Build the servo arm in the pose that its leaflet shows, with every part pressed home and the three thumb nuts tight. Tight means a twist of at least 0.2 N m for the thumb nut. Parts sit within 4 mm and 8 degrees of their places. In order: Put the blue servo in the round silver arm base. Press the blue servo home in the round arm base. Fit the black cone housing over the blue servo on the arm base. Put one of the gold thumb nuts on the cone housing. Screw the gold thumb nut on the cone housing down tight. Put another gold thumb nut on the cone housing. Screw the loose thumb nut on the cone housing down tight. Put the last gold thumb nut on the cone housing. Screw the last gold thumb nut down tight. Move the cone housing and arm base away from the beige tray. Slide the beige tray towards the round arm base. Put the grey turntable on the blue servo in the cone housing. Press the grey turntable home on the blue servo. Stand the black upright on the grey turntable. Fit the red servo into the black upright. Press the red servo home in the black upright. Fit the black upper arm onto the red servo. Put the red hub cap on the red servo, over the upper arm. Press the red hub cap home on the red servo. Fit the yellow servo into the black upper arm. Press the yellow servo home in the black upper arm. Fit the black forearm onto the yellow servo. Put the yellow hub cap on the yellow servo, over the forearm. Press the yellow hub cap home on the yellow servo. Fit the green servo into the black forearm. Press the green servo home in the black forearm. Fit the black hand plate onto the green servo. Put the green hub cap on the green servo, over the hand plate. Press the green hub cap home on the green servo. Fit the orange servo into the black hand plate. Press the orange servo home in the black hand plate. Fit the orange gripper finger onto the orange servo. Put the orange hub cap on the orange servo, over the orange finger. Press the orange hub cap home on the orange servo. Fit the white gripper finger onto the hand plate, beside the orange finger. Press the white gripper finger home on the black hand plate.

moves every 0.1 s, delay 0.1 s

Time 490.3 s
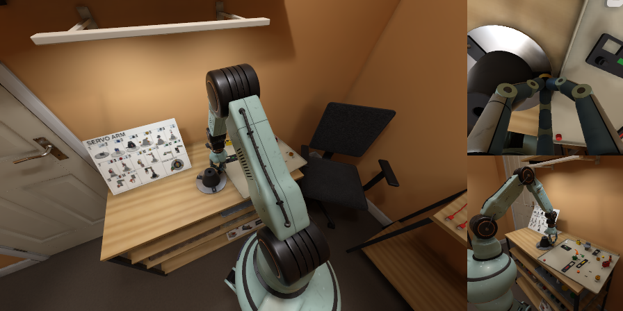C547 R474674384500600500599500515003t500491646i508505646m492505646e492540337 E452548

R501507500500551500500t500499500
R501506499500552500500i501500500
R500503499500545500500
R500500500500509500500
R500497500500471499500
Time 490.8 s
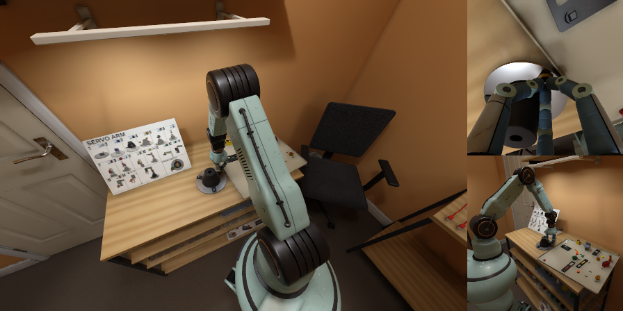C547 R474674383500600500579500438003t500490646i509505646m492505646e492540337 E452548

R500496500500454499500i500500501
R500497500499451500500
R500500500499451500500
R500503500500456500500
R500506500500491500500
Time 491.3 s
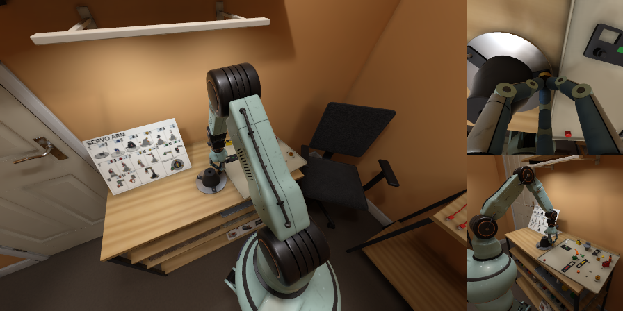C547 R474673383500600500598500519004t500490646i509505647m491505646e493540336 E452548

R500507500500530500500
R500507499500547500500
R500507499500552500500i500501500
R500505499500551500500
R500503499500545500500t500500501
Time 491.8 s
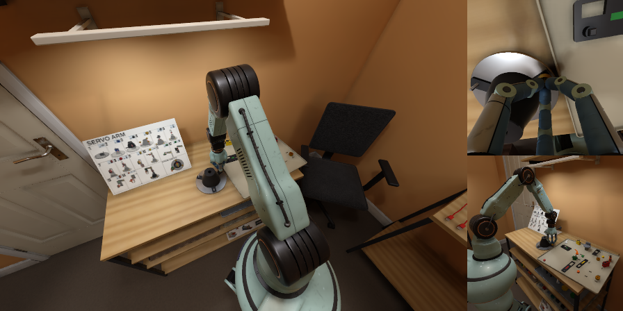C547 R474674384500600500592500460003t500490646i509504646m492505646e492541337 E452548

R500500499499510500500i500502501
R500497500499471500500m499500501
R500496500500453500500
R500497500500450500500i500499500
R500501500500449500500
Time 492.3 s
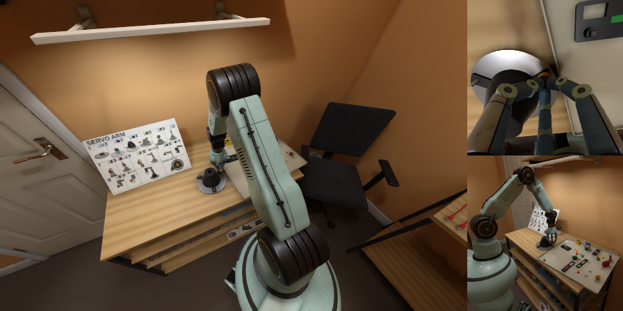C547 R474673383500600500598500482005t500490647i509506647m491505647e493540336 E452548

R500504500500457500500
R500506500500493500500
R500507500500530500500
R500507500500548500500
R500507500500552500500m500499500
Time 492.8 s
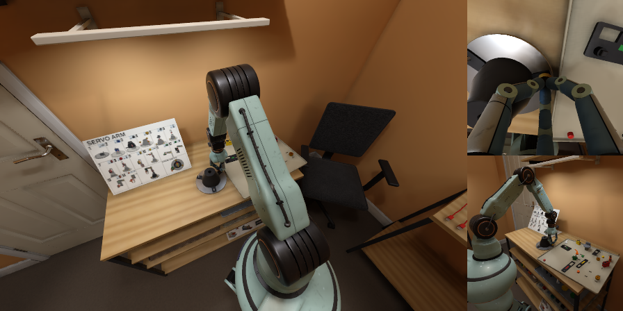C547 R474674384500600500600500497004t500490647i509505647m491506647e492541337 E452548

R500506500500552500500i499500500
R500504500500545500500t500499500
R500501500500509500500
R500497500499471500500
R500496500499453500500
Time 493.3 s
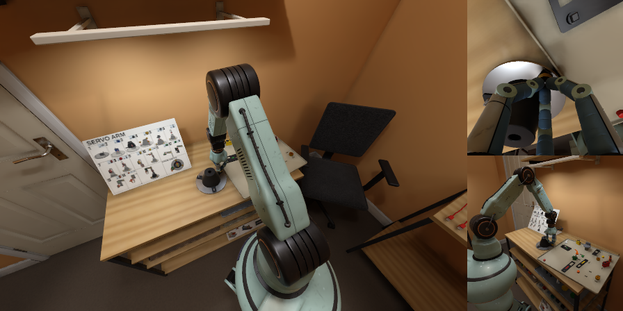C547 R474674383500600500585500447004t500490647i508505647m491505647e492540337 E452548

R500498500500450500500
R500501500500450500500t500501500
R500503500500456500500
R500506500500491500500
R500507500500530500500
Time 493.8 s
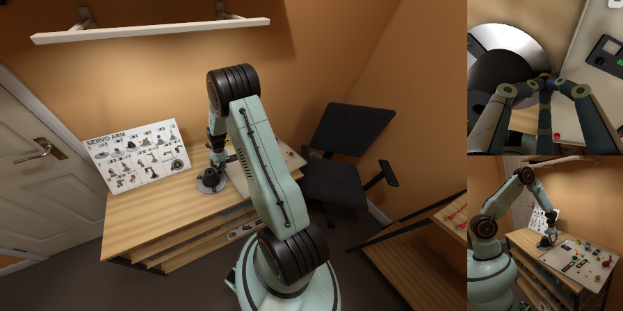C547 R474674383500600500597500526003t500490647i508505647m491505647e493540337 E452548

R500507500500547500500
R500507500500551500500t500499500i501501500
R500506500500552500500
R500504500500545500500
R500500500500509500500m500500501
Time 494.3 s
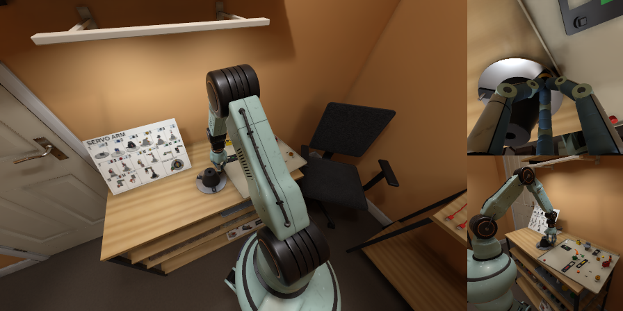C547 R474674384500600500583500444003t500491646i509505646m492505646e492541337 E452548

R500497500500471500500
R500496500500454500500
R500497500500450499500
R500501500500449499500
R500503500500457500500
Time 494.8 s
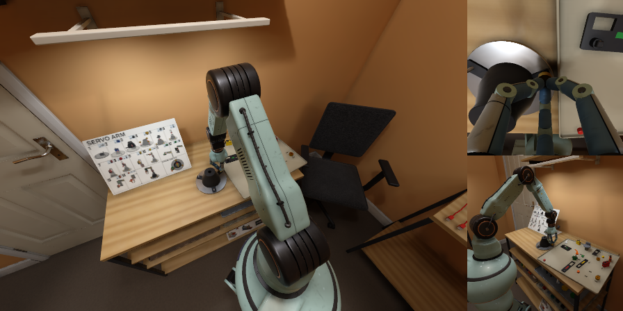C547 R474673383501600500600499502004t500490646i509505646m491505647e493540336 E452548

R500506500500493500500
R500507500500530500500
R500507500500547501500m499500500
R500507501500551501500
R500505501500551500500
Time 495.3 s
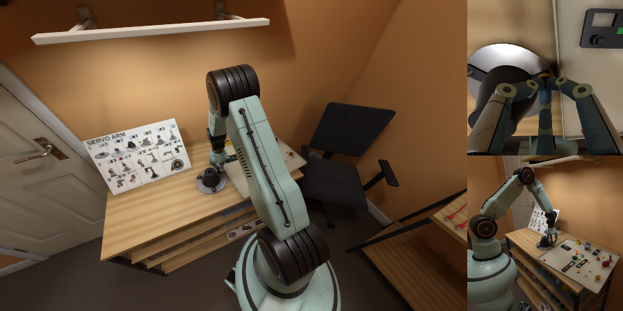C547 R474675384500600500597500477003t500490646i509505646m492505646e492541337 E452548

R500503500500544500500i500499501
R499500500500509500500
R499497500500471500500t500499501m498499501
R500496500500454499500m499500500
R501498500500451499500
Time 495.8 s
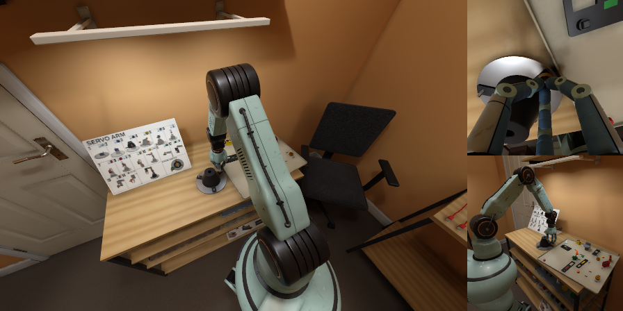C547 R474674383500600500593500464004t500490647i509505647m491505647e493540336 E452548

R500501500500449500500m501500500
R500503501499456500500
R500505500500491500500
R500507500500530500500
R500507499500548500500
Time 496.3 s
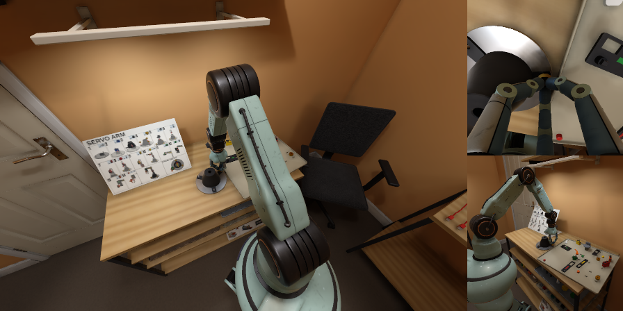C547 R474674383500600500599500515003t500490647i509504647m492505647e492541337 E452548

R500507499500552500500i500501500
R500506499499551501500
R500504499499544501500
R500500499500510500500m499500500
R499497499500471499500
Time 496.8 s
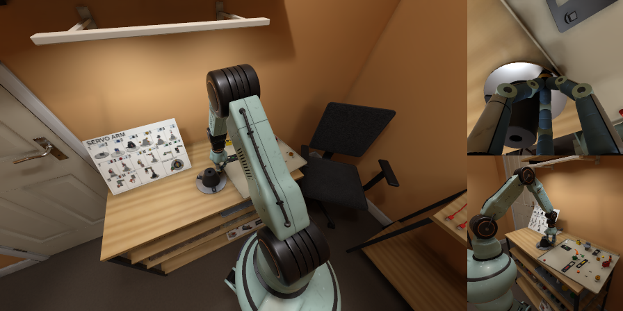C547 R474674383500600500578500438003t500490647i509504646m492505646e493541337 E452548

R499496500500454499500
R500498500500451500500
R501502500500450500500
R501505501500452499500
R500504500500471499500
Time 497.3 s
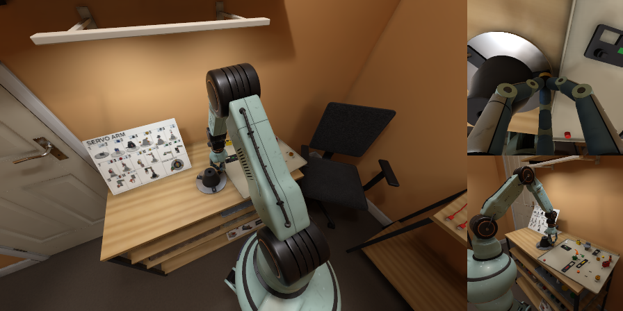C547 R474674383500600500598500520004t500490647i509505647m491505646e493540336 E452548

R500502500500491500500
hold
R500502499499500500500
hold
hold
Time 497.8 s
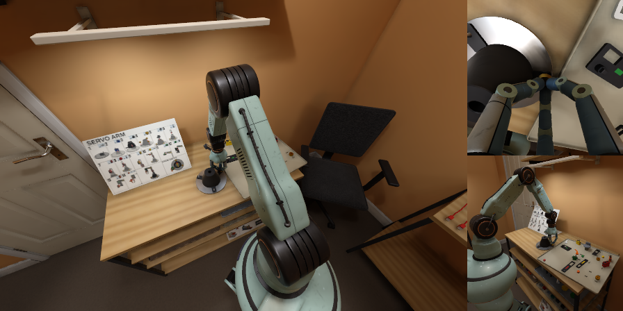C547 R474674383500600500593500537004t500490647i509506647m491505646e492541337 E452548

R501504499500522500500i500499500
R501506499500543500500t500499500
R500506499500551500500
R500507499500552500500
R500505499499552501500
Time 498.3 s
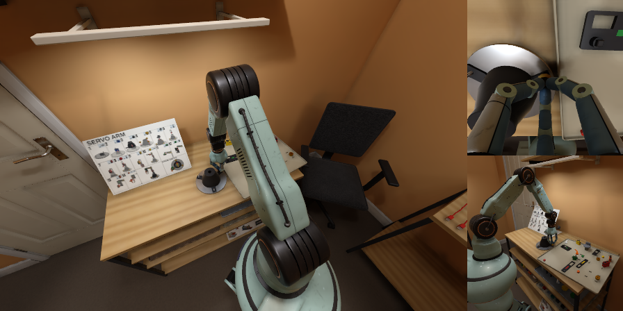C547 R474675384500600501597500478004t500490646i509505646m491505646e492541337 E452548

R500503499499545501500t500499501
R499500499500509500500m500499501
R499497499500471499500
R500496500500454499500i499501500
R500497500500451500500
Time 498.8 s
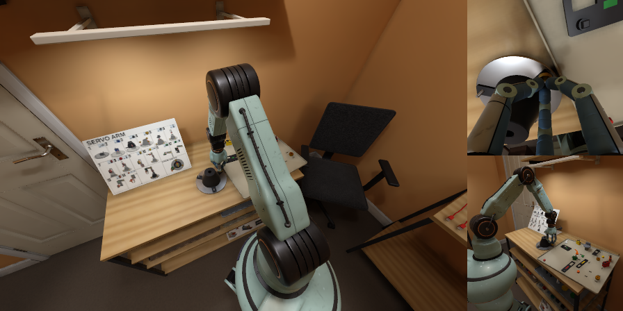C547 R474674383501600500593500464004t500489647i509505647m491505647e493540336 E452548

R500501500499450500500
R500503500500456500500
R500506500500492500500t500501500
R500507500500530500500
R500507500500548500500
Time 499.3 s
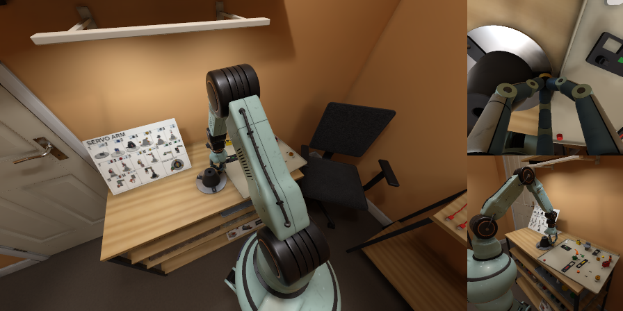C547 R474674383500600500599500515003t500490647i508505647m492505647e492541337 E452548

R501507500500552500500m499500500
R501506500500551500500
R501504500500545500500i500499500
R501500500500509500500t500499500
R501497500499471499500i501499500
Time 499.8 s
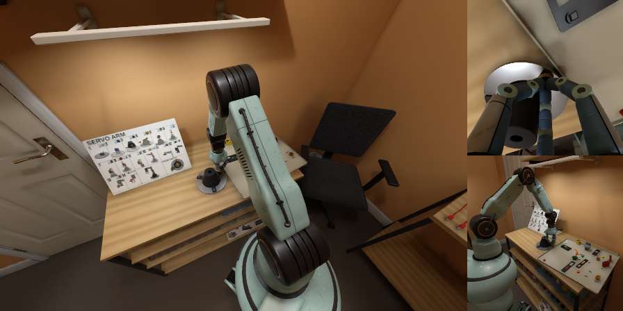C547 R474674383500600500578500438003t500490647i508505647m492505646e492541337 E452548

R500496500500453499500
R499497500500450500500
R500501500500450500500i500501500
R500504500500457499500
R500506500500491500500
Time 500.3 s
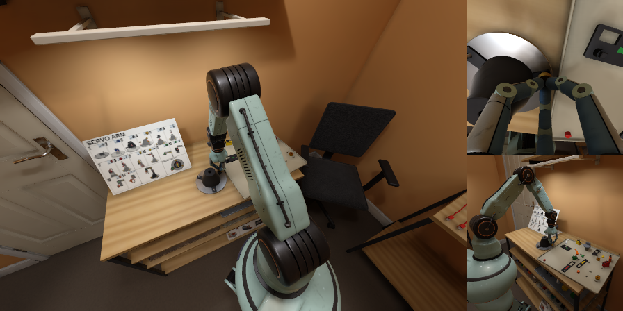C547 R474674383500600500598500518004t500490647i509505647m491505646e493540336 E452548

R500507500500529500500
R501506500500548500500
R500507500500551500500
R500505500500551501500
R500503500500545501500t500500501
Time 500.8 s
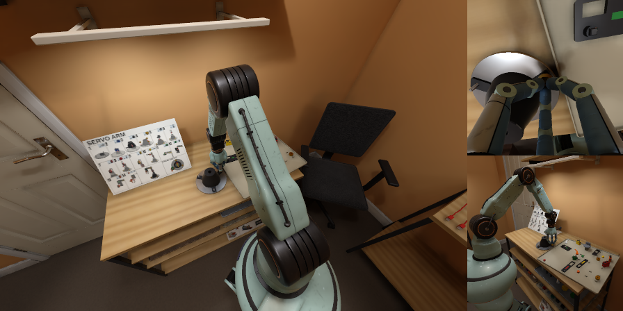C547 R474675384500600500592500460004t500490646i509505646m492506646e492541337 E452548

R500500500499509500500
R500497500500471499500i499500501m499499501
R500496500500454499500
R500497499500450500500
R500501500500449500500m501500500
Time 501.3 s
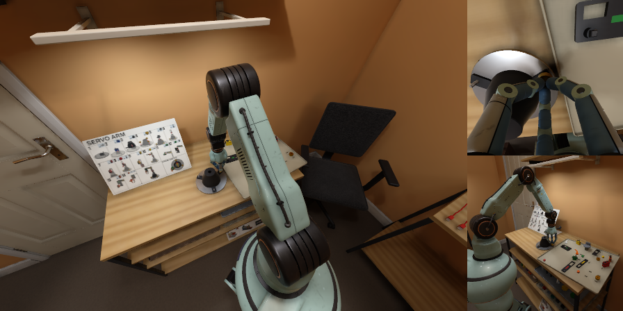C547 R474673383500600500598500482004t500490647i509505647m491505647e493540336 E452548

R500503500500457499500i500500499
R500506500500491500500
R500507500500530501500
R501507500500548500500
R501507501500551500500t500499500
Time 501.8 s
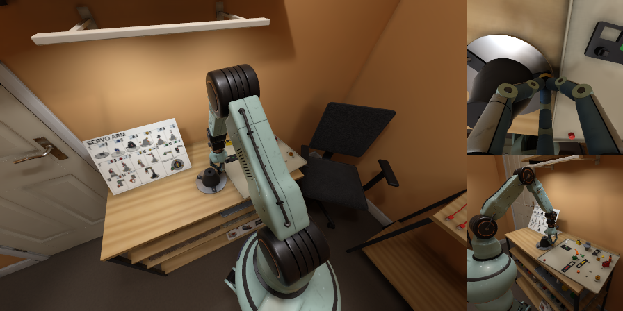C547 R474675384500600500600500497003t500491647i508505646m492505646e492541337 E452548

R501506500500552500500m499500500
R501503500500545500500m498499500
R500500500500509500500
R500497500500471499500i500500501
R500496500500453499500
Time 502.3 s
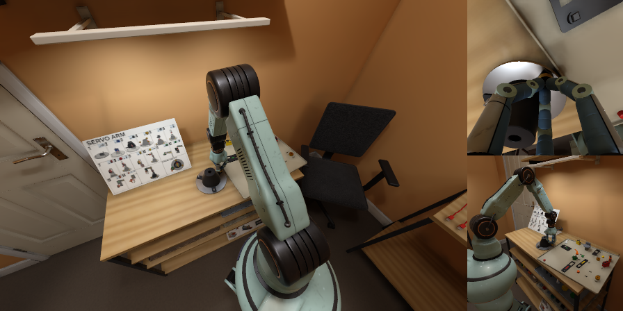C547 R474674383500600500585500447004t500490646i508505646m491504646e492541337 E452548

R500497500500449500500m500501500
R501500500499450500500
R501503501500457499500
R500506501500492500500
R499507499500530500500
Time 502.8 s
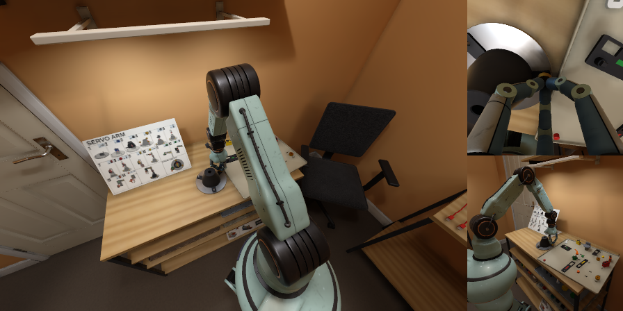C547 R474674383500600500597500526004t500490647i508505647m491505646e493540337 E452548

R500507499500547500500i501500500
R500507499500551501500
R500505499499552501500m500499501
R500503499499545500500
R500500499500509500500
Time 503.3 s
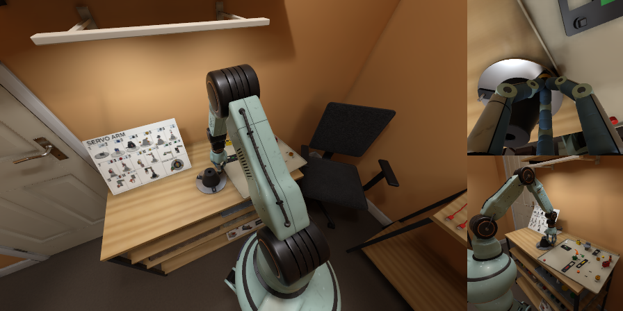C547 R474675384500600500583500444003t500491646i509504646m492506646e492541337 E452548

R499497499500470500500t500499501i500501501
R500496500500454499500
R500497500500450499500
R500500500500449500500
R500503500500457500500
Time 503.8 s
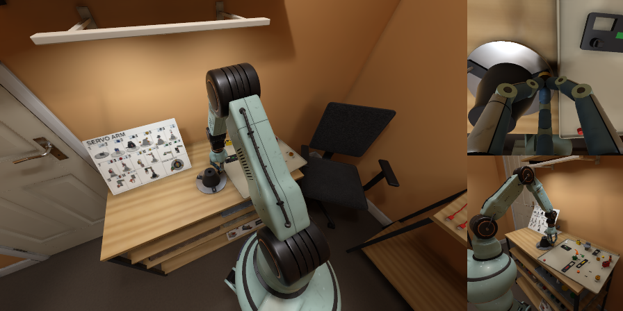C547 R474673383500600500600500501004t500490647i509505647m491505647e493540336 E452548

R500506500500492500500i499500499
R500508500500530500500
R500507500500548500500
R500507501499552500500
R500506501499552500500t500499500
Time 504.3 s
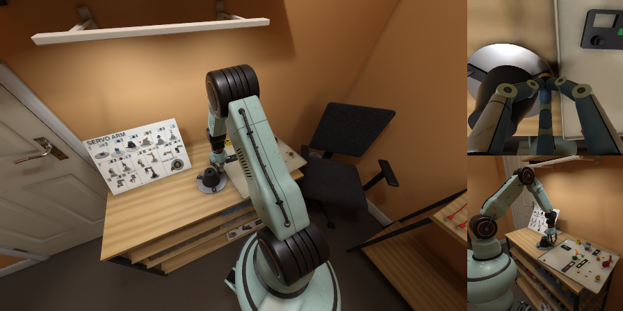C547 R474675384500600500597500477003t500491646i508505646m492506646e492541337 E452548

R501503500500544500500t500499500
R501500500501509500500
R500497501500471500500m498499500
R500496500500454499500
R500498500500450499500
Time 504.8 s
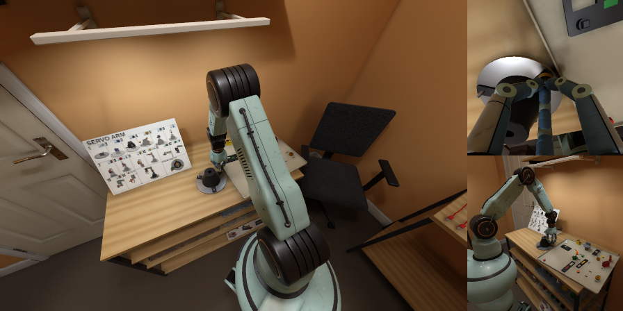C547 R474674383500600500593500464004t500490646i508505646m491504647e493540337 E452548

R500502500500450500500m500501500
R500505500500452500500
R500504500500471500500
R500501500500490500500
hold
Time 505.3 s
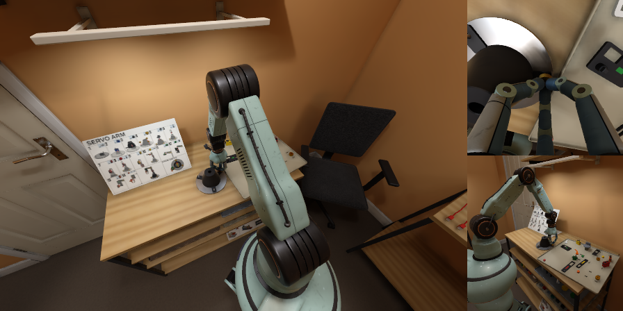C547 R474675383500600500593500536004t500490646i508505646m491505646e492541337 E452548

hold
hold
R500504500500521500500t500500501m501500501
R500506500500543500500
R500507500500551500500
R500508500500552500500
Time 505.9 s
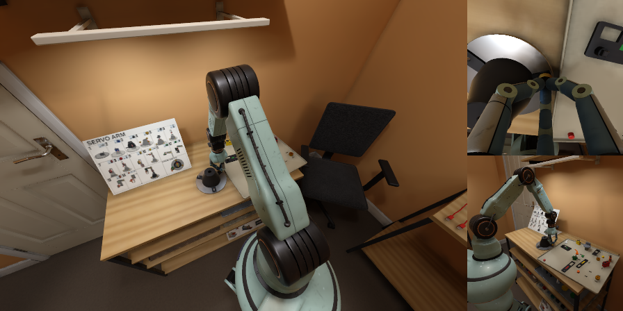C547 R474675384500600500600500496003t500491646i508505646m493506646e492541338 E452548

R500507500500551500500m499499501
R501505500500544500500t500498501m498499501
R501501500500508500500
R500498500500470499500m497499501
R500497500500454499500
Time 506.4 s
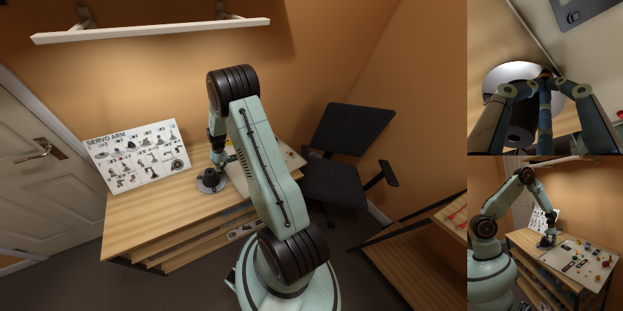C547 R474674383500600500585500447003t500490647i508505646m492505647e493541337 E452548

R500498501500449500500m499500500
R500501501500450500500t500501500m500501500
R500503500500456500500
R500505500500492500500
R500507500500530500500
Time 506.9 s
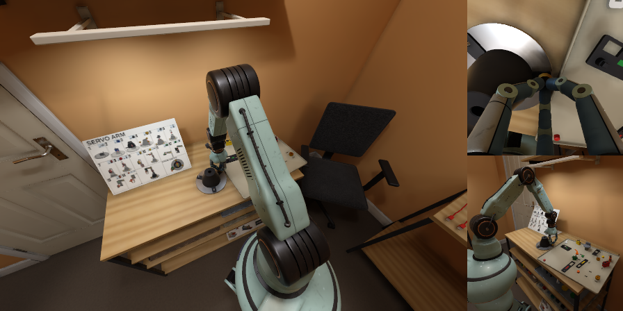C547 R474675383500600500597500526004t500490647i508505646m491505647e493541337 E452548

R500508500500547500500t500499500
R500508500500551500500t500499500m500499500
R501507500500552500500
R500504500500545500500
R500501500500510500500t500499501
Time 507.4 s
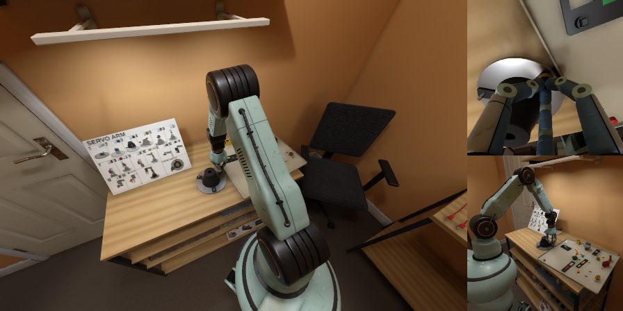C547 R474675383500600500583500444003t500491646i508505646m492506646e492541337 E452548

R500498500500471499500i500500501m499498501
R500497500500454499500
R500498500500451500500m500499500
R500500500499449500500m500501500
R500503501500456499500
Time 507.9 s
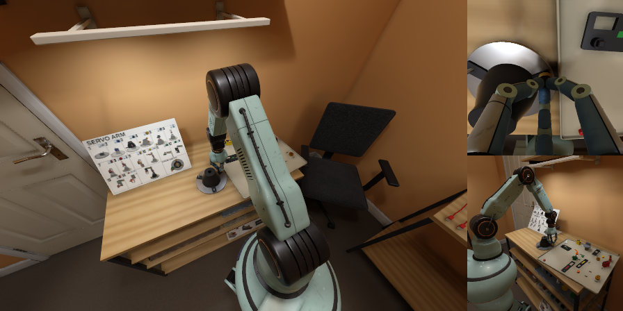C547 R474674383500600500600500501004t500490647i509505647m491504647e493540337 E452548

R500506501500492500500m500501500
R500507499500530501500
R501508499500548500500
R500508499499551500500
R500507499499552500500i500501500
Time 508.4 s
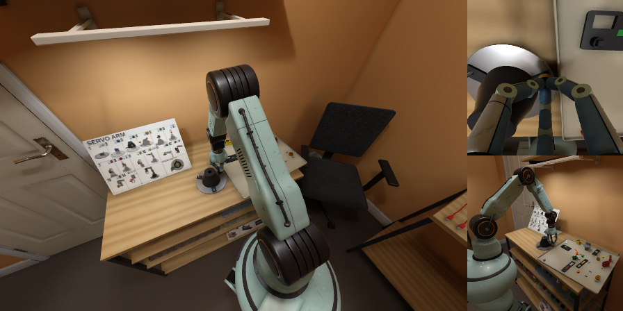C547 R474675384500600501597500478004t500490647i509505647m492506646e492541337 E452548

R500505499500545500500t500499500m500499500
R500501499500510500500
R500498499499471500500m499499500
R500497500499454500500
R500498500500450500500
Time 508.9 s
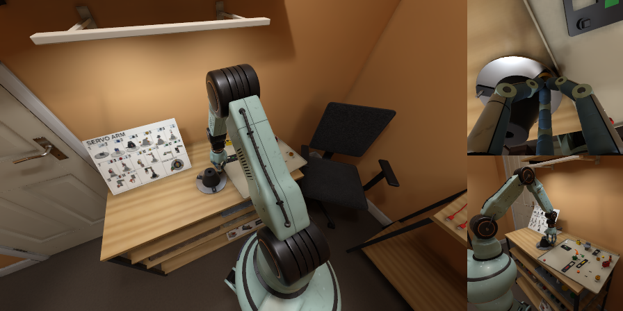C547 R474674383500600500593500464004t500490647i509505647m491505646e493541337 E452548

R500501500500449500500
R500503500500456499500i500499500
R500506500500493500500
R500507500500531500500
R501507500500548500500
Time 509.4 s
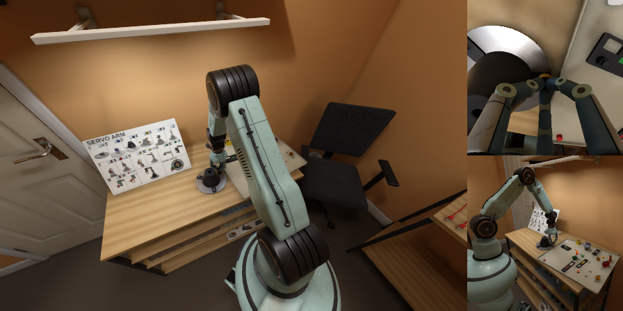C547 R474675384500600500599500515004t500490646i508505646m491505646e492541337 E452548

R500508500500551500500t500500501
R500506500500552500500m500500501
R500504499500546500500
R500501499500509500500
R500498500499472500500
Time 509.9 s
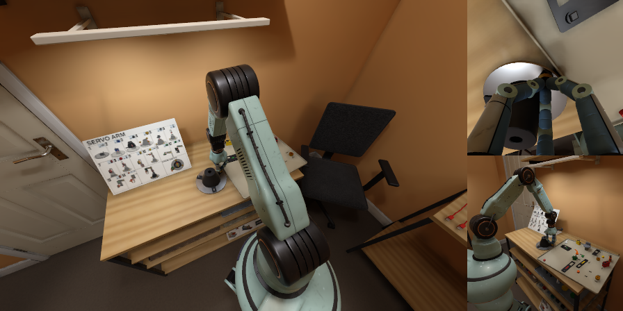C547 R474675383500600500578500438003t500491647i509505647m492505646e492541337 E452548

R500497500499454500500
R500498500500451500500
R501501500500449499500
R500503500500457499500
R500506500500492500500
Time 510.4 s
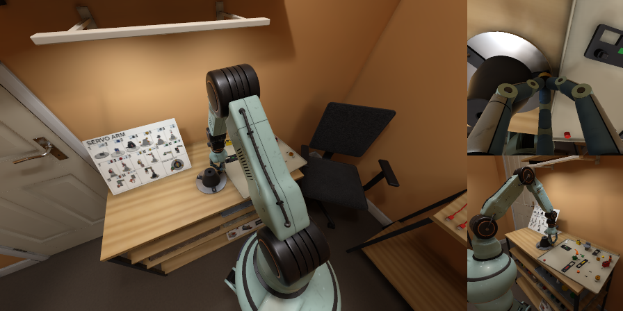C547 R474674383501600500598499519004t500490647i509505647m491505647e492541337 E452548

R500507500500530501500
R501508500500548501500
R500508500500551500500t500499500
R500507500500552500500
R500505500500545500500i500501500
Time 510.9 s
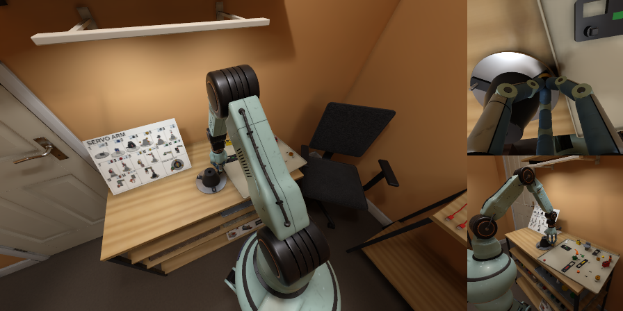C547 R474675384500600500592500460003t500491646i509505646m492505646e492541338 E452548

R500501500500509500500
R500498500500471500500i499501500
R500497500500454499500m499500500
R500498500500450499500
R500501500500449500500
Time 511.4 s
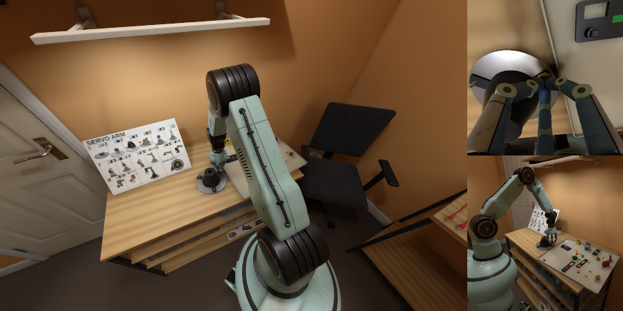C547 R474674383500600500598500482004t500490647i508505646m491505647e492540337 E452548

R500503500499457500500
R500505500500492500500
R500507500500530500500
R500508500500548500500
R500508500500552500500
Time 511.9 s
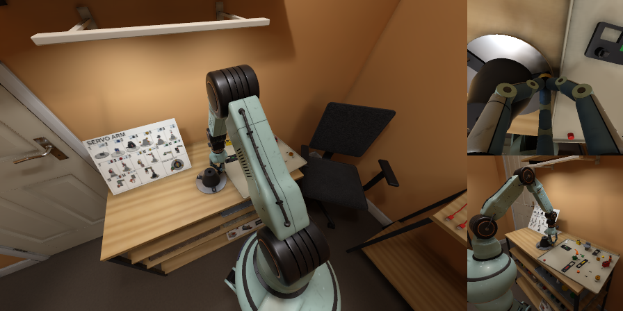C547 R474675384500600500600500497003t500490646i508505646m492505646e492541338 E452548

R500506500500551500500i500500501
R500504500500546500500t500499501
R500501500499510500500i500500501m499499501
R500498499499471500500
R500497499500454500500i501501501
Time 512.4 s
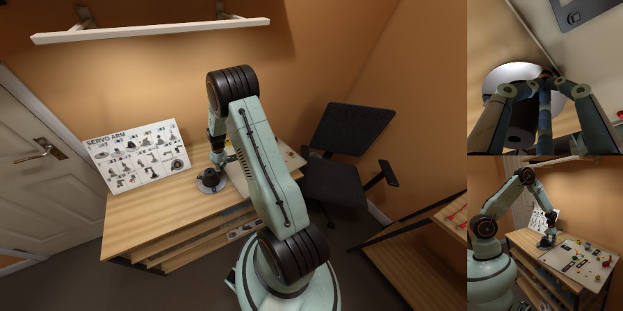C547 R474675383500600500585500448003t500490647i508504647m491505647e492541337 E452548

R500498500500451500500
R500502500500449499500m501500500
R500505501500453500500i500500499
R500504500500472500500
R501503500500491500500
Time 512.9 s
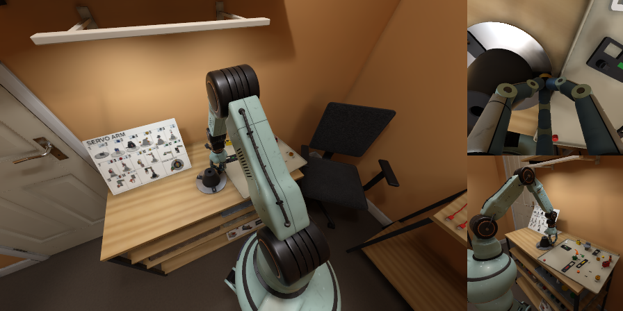C547 R474675383500600500595500532004t500490647i508505647m491504647e492541337 E452548

Rm501502500
hold
R500503500500504500500
R500504500500521500500m500502500
R501505500500541500500
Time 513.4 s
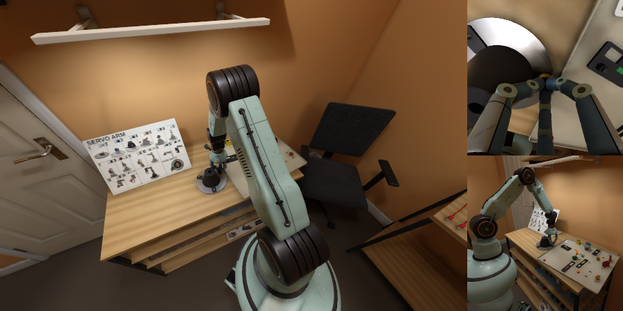C547 R474675383500600500595500530003t500491646i509505646m492505646e492541337 E452548

R501506500500550500500
R500506500500551500500m498500501
R500505500500552500500i499502501
R500503500500545500500t500497501m497499501
R500499500500510500500i498504501
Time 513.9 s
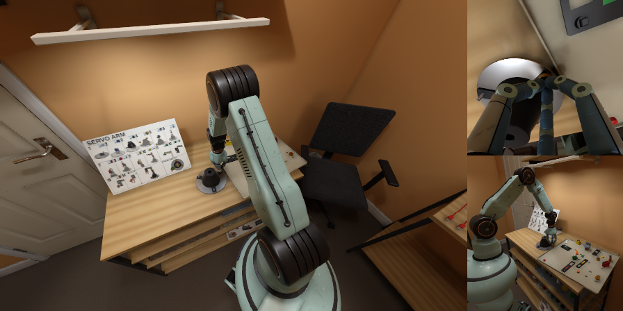C547 R474675383500600500583500445003t500492646i509503646m494508646e492541337 E452548

R500496500500472500500t500497501m496497501
R500496500500455499500t500499501m499499501
R500498500500449499500t500501500i500499500
R500501500499450500500i501499500m501500500
R500503500499456500500
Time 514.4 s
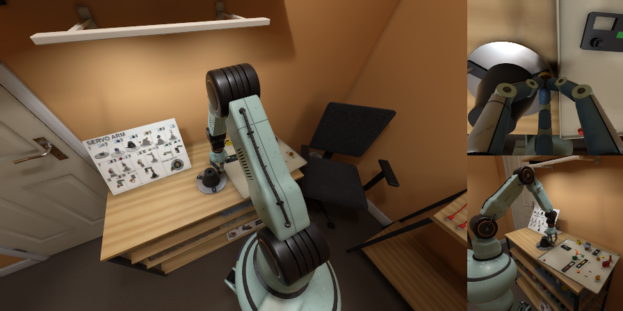C547 R474674383500600500600500501005t500489647i508506647m490505647e492540336 E452548

R500506500500492500500
R500507500501530500500
R500507500500548500500
R500507500500552501500
R500505500500552501500
